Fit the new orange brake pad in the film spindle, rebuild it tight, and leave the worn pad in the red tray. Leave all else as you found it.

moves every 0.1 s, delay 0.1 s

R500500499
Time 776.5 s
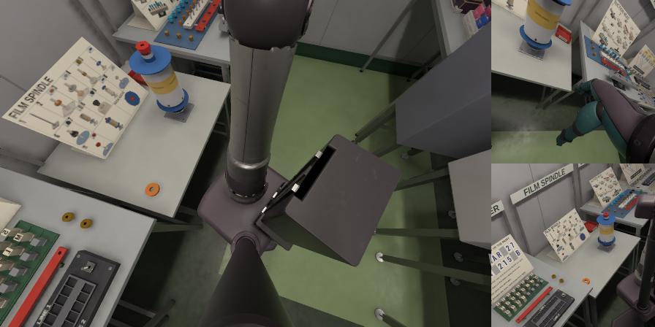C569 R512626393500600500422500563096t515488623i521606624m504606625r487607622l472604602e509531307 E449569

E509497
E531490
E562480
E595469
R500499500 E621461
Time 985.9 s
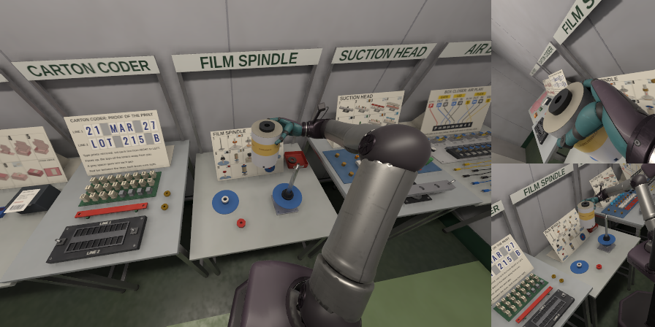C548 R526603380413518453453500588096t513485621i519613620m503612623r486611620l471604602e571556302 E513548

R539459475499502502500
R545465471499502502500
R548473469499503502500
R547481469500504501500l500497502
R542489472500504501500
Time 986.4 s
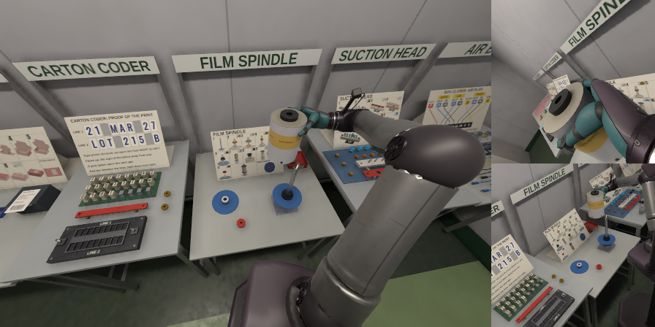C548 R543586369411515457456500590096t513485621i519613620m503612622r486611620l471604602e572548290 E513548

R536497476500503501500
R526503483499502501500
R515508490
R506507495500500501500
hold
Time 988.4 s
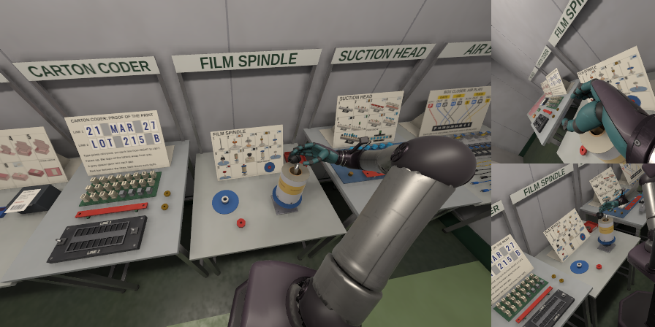C548 R558622360409514461460497592052t516519626i520583627m504589625r489598623l475602603e585559298 E513548

Rr500498499l499497501
R499478499501500500500
Rl499501500
hold
hold
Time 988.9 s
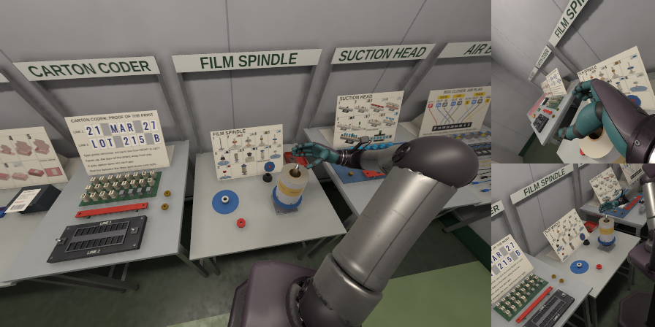C548 R558619360409514461461497592079t515500625i521594625m504593626r488595622l472595607e584558297 E513548

hold
hold
R495495496501501497500
R489490493502501493500
R480482489504502487500
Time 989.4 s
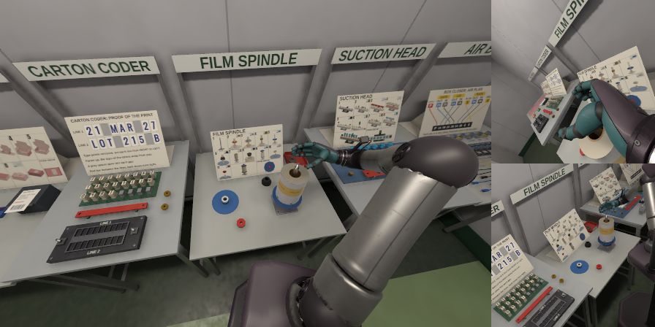C548 R557619360409514462461497592079t515500625i521594625m504593626r488595622l472595607e584557297 E513548

R474477486505503483500
R470474485505503481500
R468474485505503480500
R468476486506503479500
R469478486506504479500
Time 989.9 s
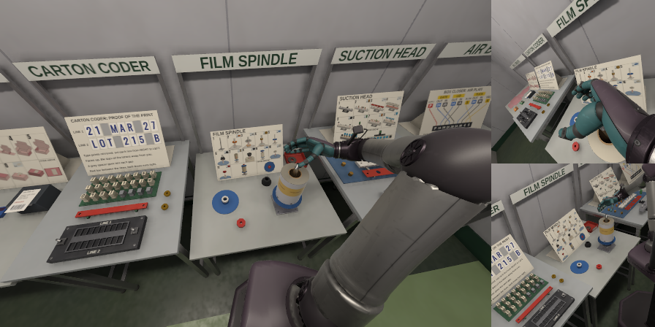C548 R545609355415542468465501594079t515500625i521594625m504593626r488595622l472595607e565541278 E513548

R470481487506504478500
R471483489506504479500
R472487491506504479500
R473491493506504479500
R475496495506503479500
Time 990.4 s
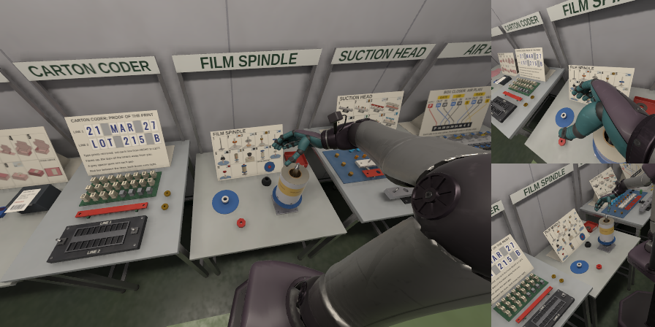C548 R533604351430567476471503596079t515500625i521594625m504593626r488595622l472595607e553535261 E513548

R477500497506503479500
R480506501506503479500
R481511503507502479500
R484517507507502478500
R486522509507501478500
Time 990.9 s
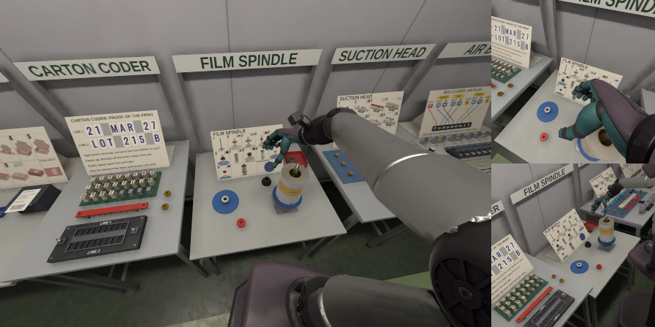C548 R524606351455588486476503597079t515500625i521594625m504593626r488595622l472595607e546534249 E513548

R488528512507501479500
R489533514507501479500
R491538517507501479500
R492541519507500479500
R494544521506499479500
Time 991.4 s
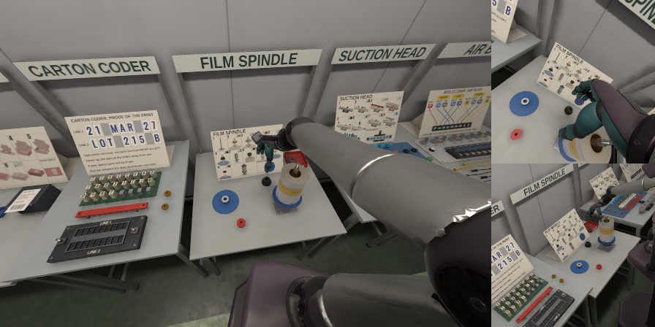C548 R520619357487599496479501598079t515500625i521594625m504593626r488595622l472595607e547534253 E513548

R495547522506499479500
R497550524506498479500
R497554524506498479500
R499556525506498479500
R501557526506498479500
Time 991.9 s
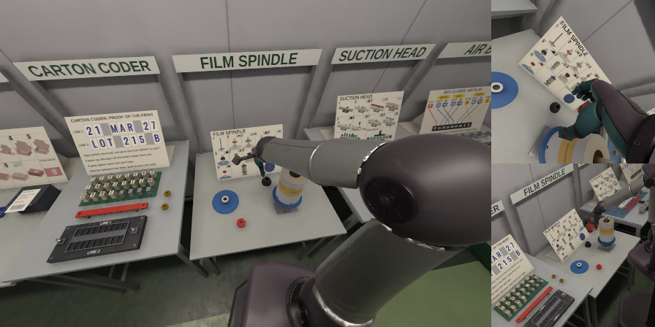C548 R518641368519598504477500597079t515500625i521594625m504593626r488595622l472595607e543537273 E513548

R503557527507497479500
R504557527507497479500
R504556526507496480500
R505556526506495480500
R506554526506495481500
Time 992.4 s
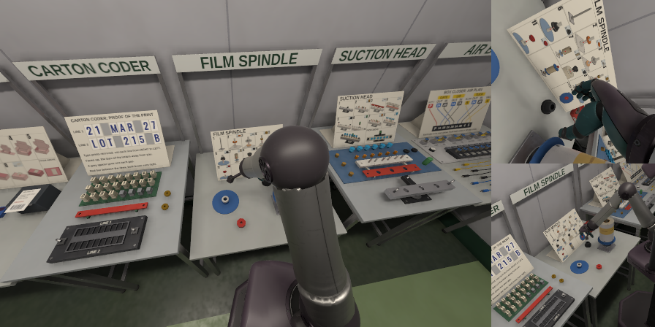C548 R520667380548587514472500596079t515500625i521594625m504593626r488595622l472595607e519551294 E513548

R507551524507495483500
R507540519506496487500
R506528514505496490500e479535517
R505515508
hold
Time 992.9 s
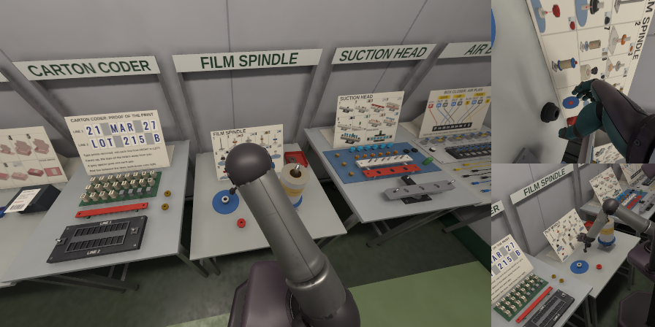C548 R522687390565572524465500594079t515500625i521594625m504593626r488595622l472595607e504572308 E513548

hold
hold
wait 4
R502499499
hold
hold
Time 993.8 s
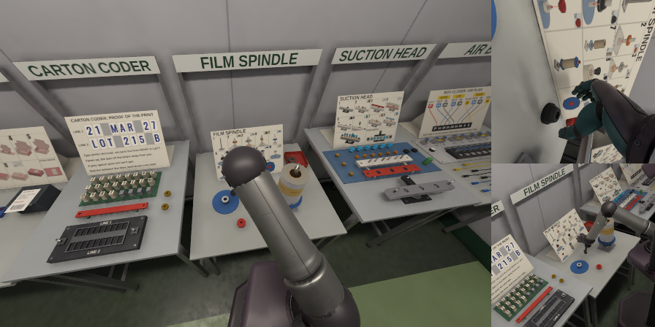C548 R523689391567570526464500593079t515500625i521594625m504593626r488595622l472595607e503574309 E513548

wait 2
Rt500499500i499501500m500496499r500499500
Rt500496500i498505500m500480492r500486499l501494502
Rt500491499i496509499m501458474r501458483l503470502
Rt500490499i495509499m502458457r502449459l507447483
Rt500492499i496506499m501473462r502465451l506452460
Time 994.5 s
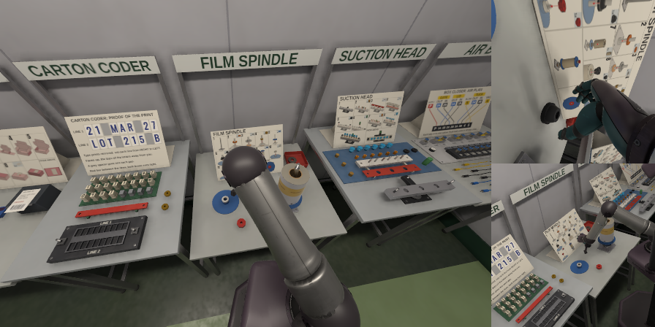C548 R523689391567570526464500593075t515495624i519600625m505571616r488576619l473585610e503574309 E513548

Rr502487463l503477454
Rl500497472
Rm501499494l500502490
Rt500506501i500495501r500500498l501500495
R503505500t500510502i500490502
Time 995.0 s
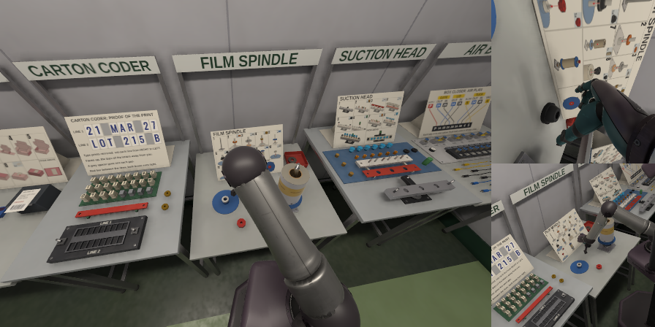C548 R523689391567570526464500593072t515488623i515605624m506544578r490540568l478539563e503574309 E513548

R506512501t500509501i500490501
R510520502t500506500i500493500
R512523503t500504500i500495500
R514524503i500499500
R515523504500500500500t500506501i500493501r500500499
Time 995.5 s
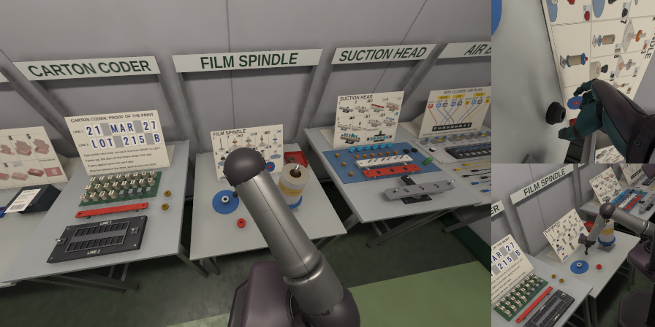C548 R526695392567570526464500593054t515499624i515593625m507543574r490540566l479539560e503579312 E513548

R516522504t500503500i500499500
R517520505t500503500i500496500
R516517505t500499500i500503500
R514513504t500499500i500502500
R508508502
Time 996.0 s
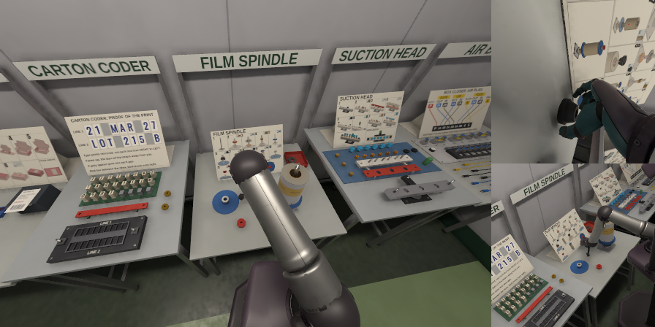C548 R533705395567570525464500593048t515503625i515589626m507543574r490540566l479539559e506587319 E513548

R504503500
hold
Rm499501501
hold
Rt500502500i500497500
Rt500510500i500489500m500500501
Rt500510500i500489500
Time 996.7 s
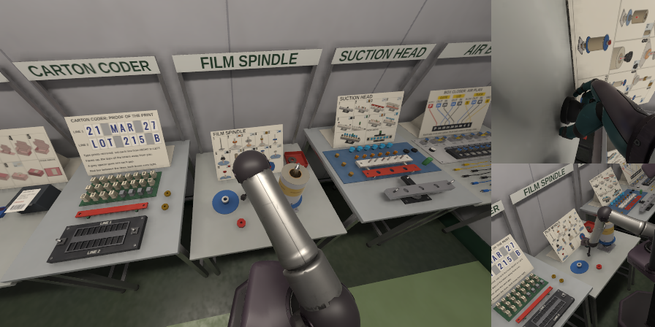C548 R535707396567570526464500593049t515503625i515591626m506544573r490540566l479539559e507588321 E513548

Rt500510500i500489500
Rt500509500i500489500
Rt500503500i500495500
Rt500511499i501488498m500500498r500500497l500500498
Rt501519497i502480496m500500497
Rr500500497l501500497
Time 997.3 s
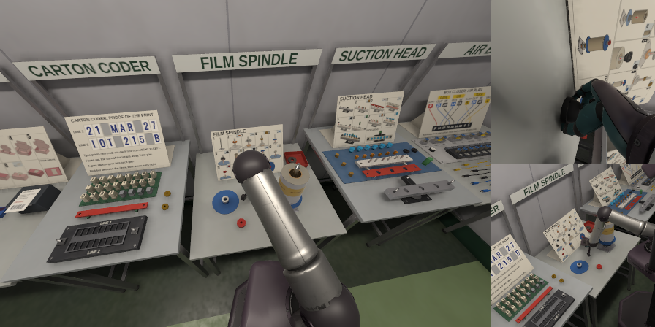C548 R535707396567570526464500593035t515511625i515580626m506543573r490540565l479539559e507588321 E513548

Rt501522497i502479496m500500497r500500497
Rm501500497l501500498
Rm501500497r500500497l500500498
Rm500500497l500500498
Rm500500497r499500497l500500498
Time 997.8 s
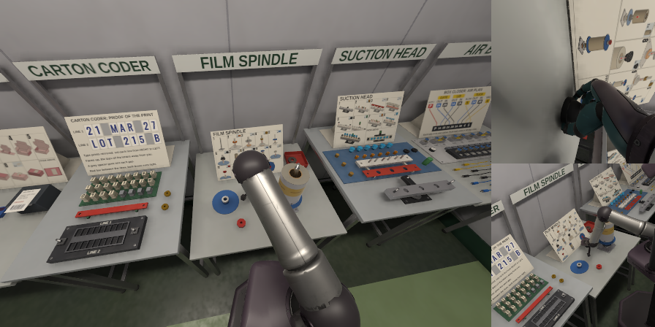C548 R535707396567570526464500593034t515512625i515579625m507544567r491540560l479539555e507588321 E513548

hold
R501492499m500501497r500501498l500501498
R501482499
R500468499499502504500e502473487
R499457498498504509500m500501499r499501499l500501499
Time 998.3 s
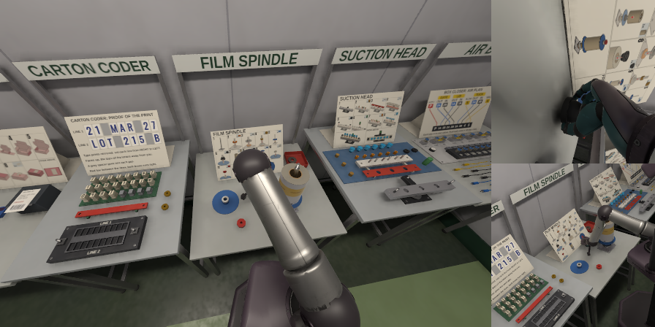C548 R535704395567570525464500593035t515511625i515579625m506545563r491541557l479540552e507586320 E513548

R497452496496507514500
R497452495495509517500
R495457494495509520500r500502499l500501499
R494461493495509521500
R493466491496510521500
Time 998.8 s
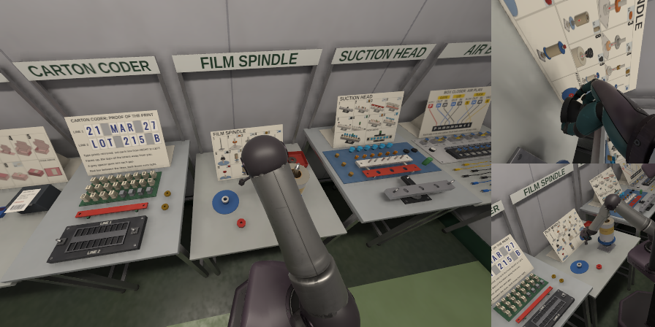C548 R532685393550585514475499597035t515511625i515579625m506545563r490542556l478542551e513568311 E513548

R491470491496510521500
R490475490496509521500
R490480489497509521500
R488485487497509521500
R485489486497509521500
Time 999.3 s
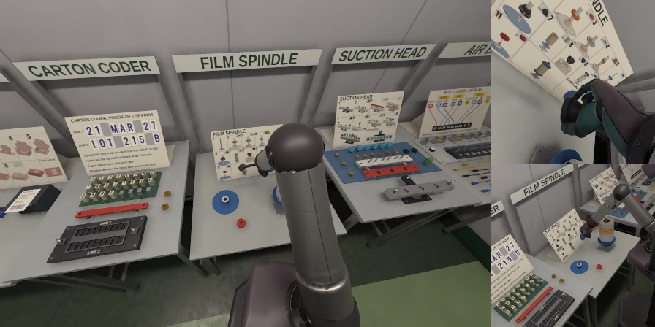C548 R527674389521598503490499600035t515511625i515579625m506545563r490543556l478542551e525556304 E513548

R484494485498509521500
R484498484498510521500
R483503483499510521500
R483506483499510521500
R483510482500510520500
